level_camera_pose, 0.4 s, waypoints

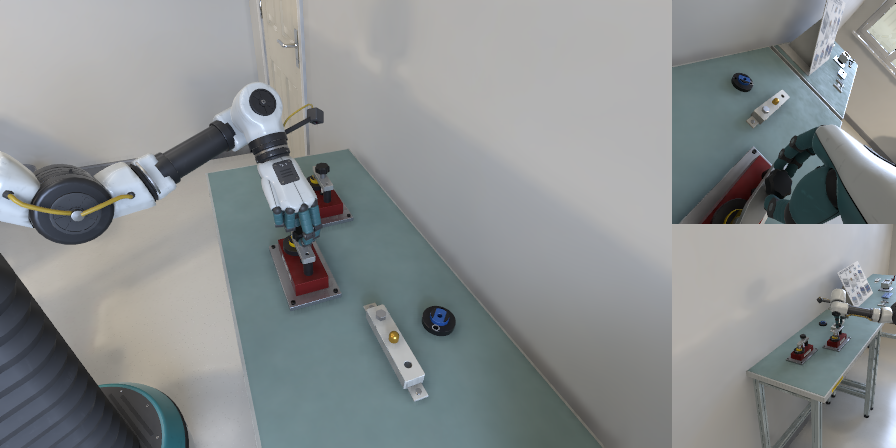R -63 433 530, 0 100 0, 53 0 -85, 28, tips 17 25 125, 24 68 125, 6 67 125, -10 43 56, -22 42 51. Base. Camera 548, 0 62 79, 100 0 0
R484608383500600500553500415028t500500500i500500500m500500500r500500500l500500500 B500500500

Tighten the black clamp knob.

R484608382500600500598500480034t498498500i500503500m500504500r500499500l501499501
